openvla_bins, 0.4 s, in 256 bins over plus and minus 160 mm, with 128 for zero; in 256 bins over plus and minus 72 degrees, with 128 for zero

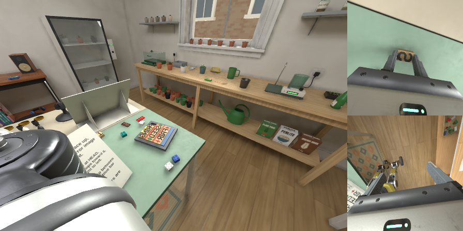R 439 166 -4, 0 81 59, 77 38 -52, 110. L -640 258 537, -14 73 66, 60 -47 65, 41. Base. Head 40 36. Camera 1372, 0 -81 -59

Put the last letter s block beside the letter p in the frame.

128 128 128 128 128 128 255 128 127 127 128 128 128 72 128 128 128 128 128
